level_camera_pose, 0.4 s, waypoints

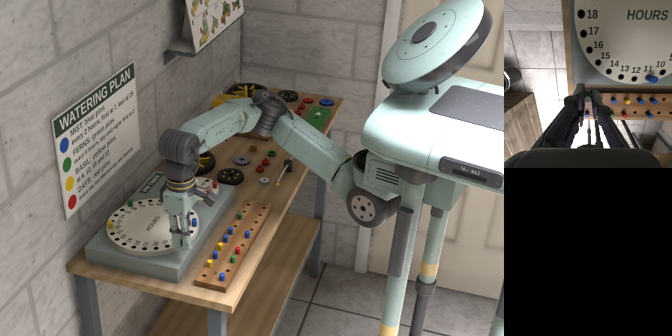R -143 933 1255, 1 100 0, 31 0 95, 11. Base. Camera 1045, 1 51 86, 100 -2 0
R464733564501600500531500595011 B500500500

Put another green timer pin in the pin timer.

R434732574500600500531500595000
